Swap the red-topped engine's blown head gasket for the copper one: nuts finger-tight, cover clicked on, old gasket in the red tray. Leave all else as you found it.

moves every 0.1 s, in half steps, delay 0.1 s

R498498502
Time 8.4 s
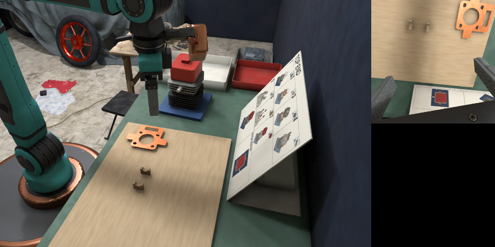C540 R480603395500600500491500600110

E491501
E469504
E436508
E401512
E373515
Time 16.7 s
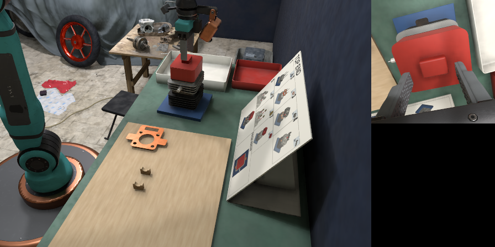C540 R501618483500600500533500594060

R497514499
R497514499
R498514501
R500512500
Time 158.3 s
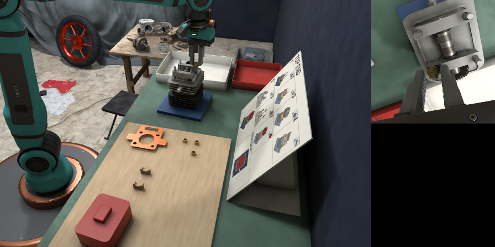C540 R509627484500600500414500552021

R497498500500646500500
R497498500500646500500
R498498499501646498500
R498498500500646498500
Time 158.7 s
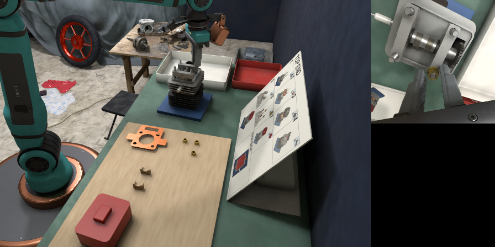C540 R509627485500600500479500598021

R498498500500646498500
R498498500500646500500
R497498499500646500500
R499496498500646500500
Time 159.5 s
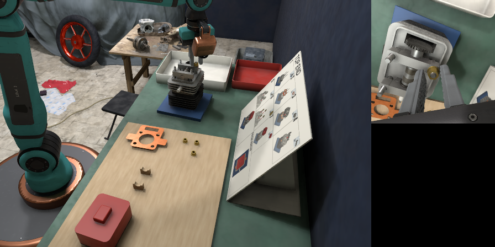C540 R509627484501600500599499516021

R498498500500618500500
R498498500500578502500
R498498501501542502485
hold
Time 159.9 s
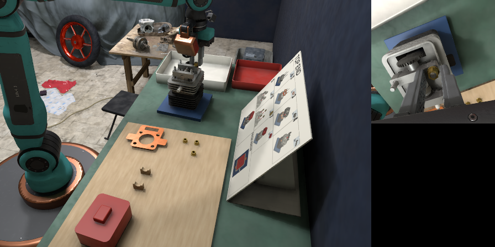C540 R509627485500600500585500448021

hold
hold
R497498499500488500500
R497498499500450500500
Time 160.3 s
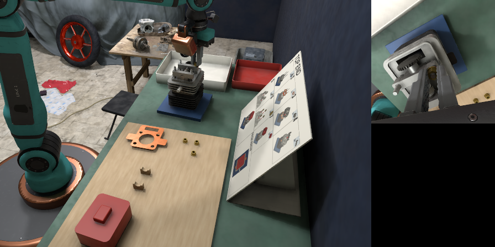C540 R509627484500600500583500445012

R497498499500406500500
R497498499500374500500
R497498499500360500500
R498498498500356500500
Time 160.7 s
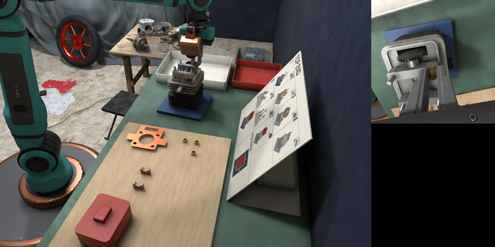C540 R509627484500600500598500481012

R498498500500354500500
R498498500500354500500
R498498499500354500500
R498498499500354500500
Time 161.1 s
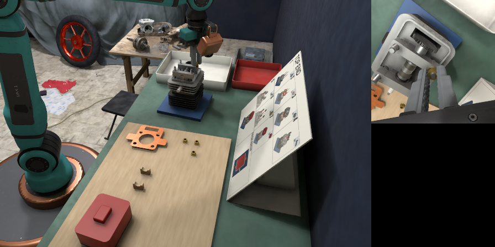C540 R509627484500600500575500566012

R497498500500354500500
R497498499500354500500
R497498499500354500500
R498498498500352500500
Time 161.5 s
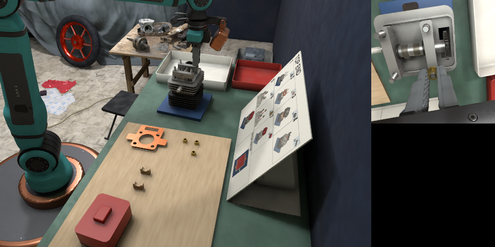C540 R509627484500600499514501599012

R498498500500352500500
R498498499500354500500
R498498499500354500500
R498498499502354501500
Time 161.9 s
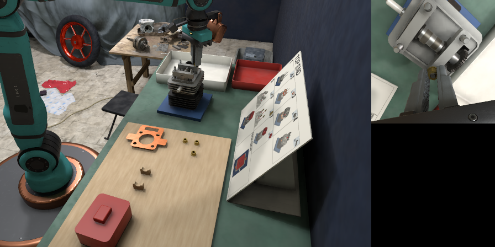C540 R509626485500600499430501571012

R497498500501354502500
R497498499500354500500
R498498499500354500500
R498498498500354500500
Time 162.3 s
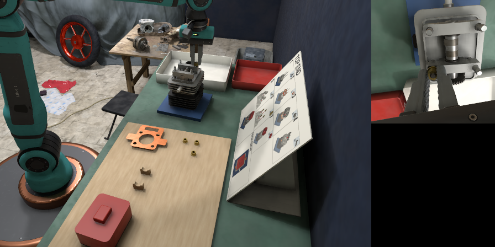C540 R509626485500600500400500508012

R498498500498354502500
R498498499497354501500
R498498499497354501500
R499498499500362500500
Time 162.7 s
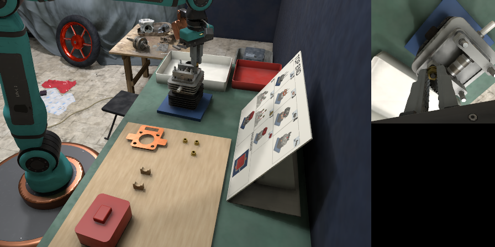C540 R509626485500600500425500433012

R499498498500378500500
R497498499500414500500
R498498499500452500500
hold
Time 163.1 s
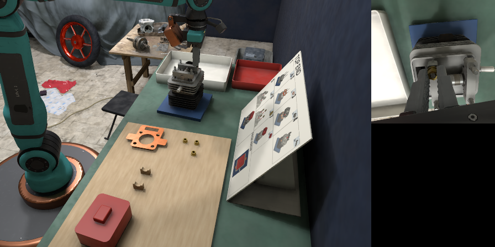C540 R509626485500600500489500401012

hold
hold
hold
R498498500500500500514
R498498500500500500509
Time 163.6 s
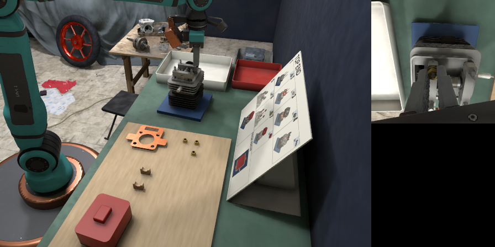C540 R509626485500600500494500400012

hold
hold
R498498498500520500500
R498498498500562500500
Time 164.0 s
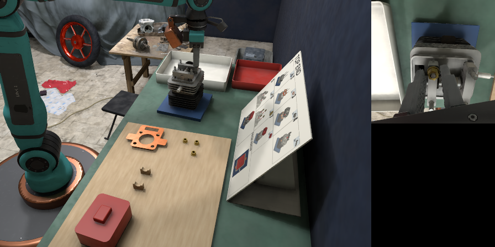C540 R509626485500600500494500400021

R498498498500604500500
R498496500500632500500
R498496501500644500500
R497498499500646500500
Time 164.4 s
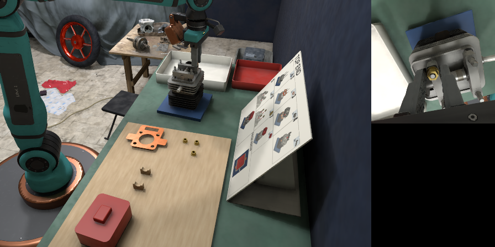C540 R509626484500600500443500418021

R499498498500646500500
R498498499500646500500
R498498499501646498500
R498498500500646498500
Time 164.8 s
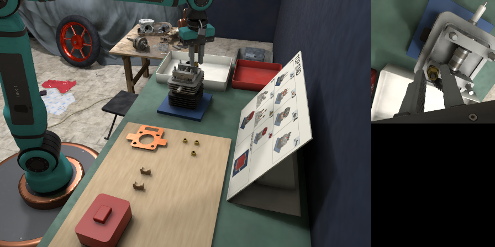C540 R509626484500600500403500475021

R498498500500646498500
R498496500500646500500
R497498499500646500500
R497498499502646499500
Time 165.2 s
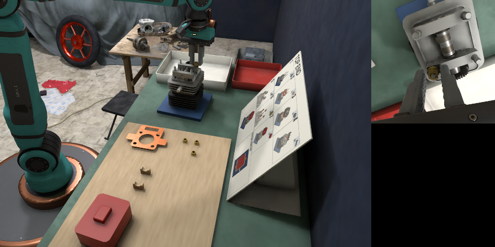C540 R509626485500600500415500553021

R499498499501646499500
R498496499501646498500
R498496499500646500500
R498498500500646500500
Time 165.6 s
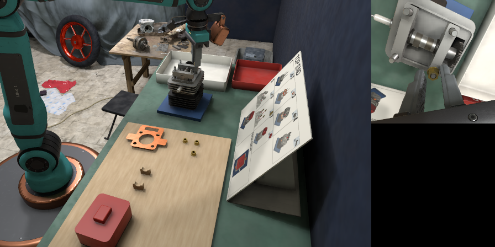C540 R509626484500600500481500598021

R498498500500646500500
R498498500500646500500
R497498499500646500500
R497498500500646500500
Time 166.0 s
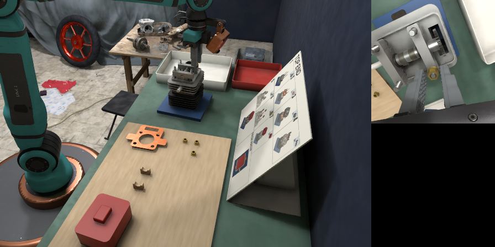C540 R509626484500600500558500581021

R499498499500646500500
R498498499500646500500
R500498500500644500500
R498498500500634500500
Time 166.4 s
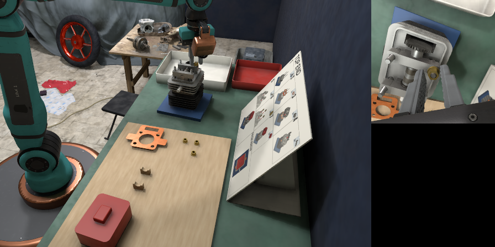C540 R509626484500600500599499514021

R498496500500614500500
R498496501500574500500
R497496499500538500485
hold
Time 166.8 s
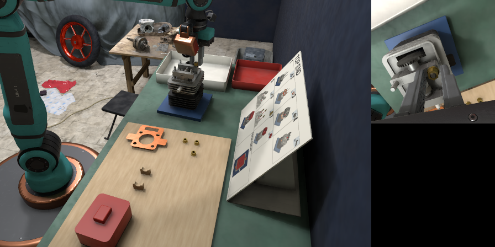C540 R509626484501600500587499450021

hold
hold
R497498499500486500500
R497498499500444500500
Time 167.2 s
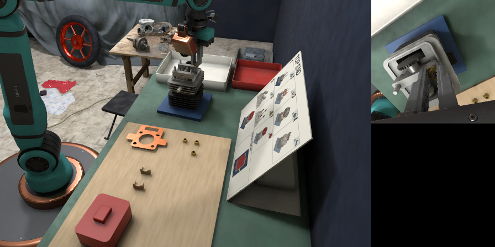C540 R509626484501600500583499445012

R497498499500402500500
R497498499498368501500
R497498499498356501500
R498498500498350500500
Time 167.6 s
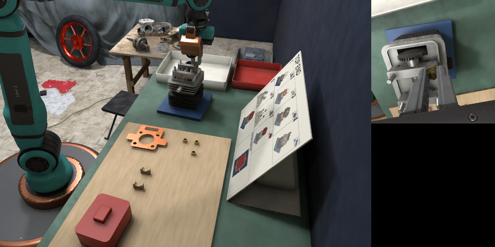C540 R509626484501600500599499483012

R498498500500350500500
R498498500500350500500
R498498499500352500500
R498498499500352500500
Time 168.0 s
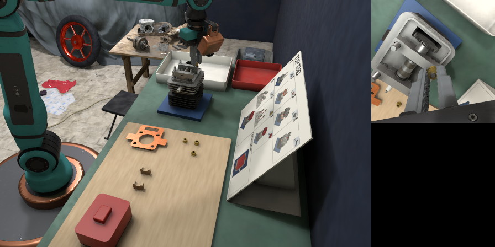C540 R509626484500600500579500562012

R497498500500350500500
R497498499500350500500
R498498499500350500500
R498498500500350500500
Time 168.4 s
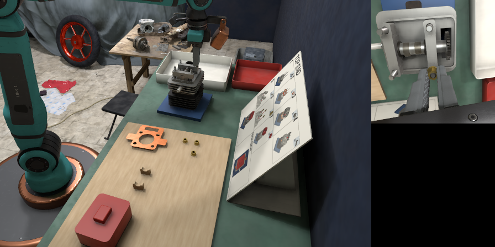C540 R509626485500600500507500600012

R498498500500350500500
R498498499500350500500
R498498499500352500500
R499498499500352500500
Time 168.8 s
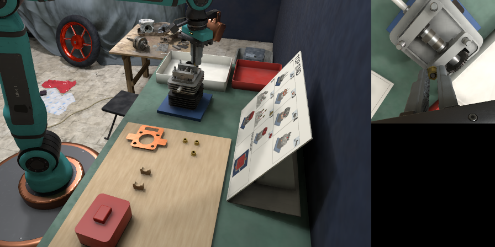C540 R509626485500600500431500573012

R497498499498350501500
R497498499498350501500
R498498498498354500500
R498498500500368500500
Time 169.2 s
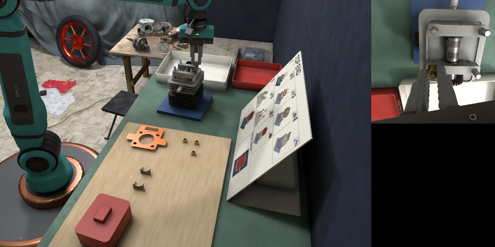C540 R509626485501600500400501498012

R498498500500390502500
R498494499500428500500
R498492499
R498492499500488500500
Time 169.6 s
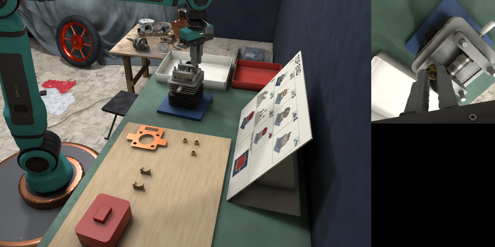C540 R509626485500600500422500438012

hold
hold
hold
R497480500
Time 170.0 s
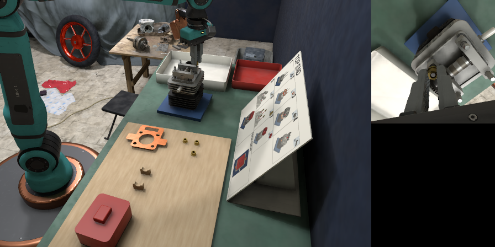C540 R509625484500600500425500434012

R497462497500504500500
R495440488500518500500
R492434469500536500500
R486452436500558500500
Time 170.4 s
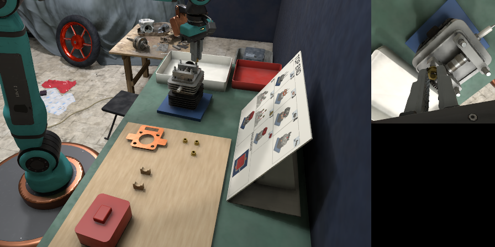C540 R509620484500600500422500437012

R481478403500576500500
R474516377500598500500
R471544363500616500500
R472562362498628499500
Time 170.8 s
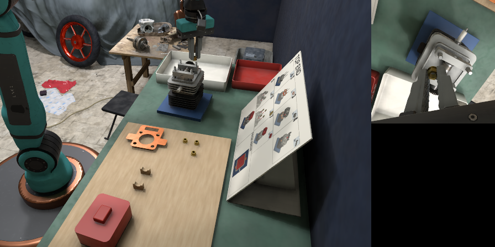C540 R507616472500600500405500468012

R472568366498632500500
R473572371498632500500
R473572375498632498500
R474574375499634498500
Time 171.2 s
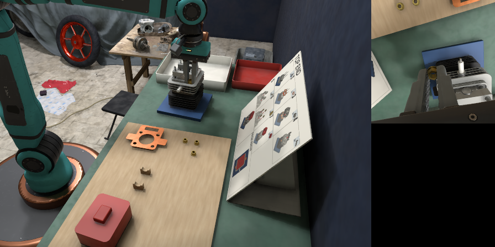C540 R503627450500600501408499539012

R474578376499634498500
R474590375499634499500
R475602379497630500500
R478610395497616501500
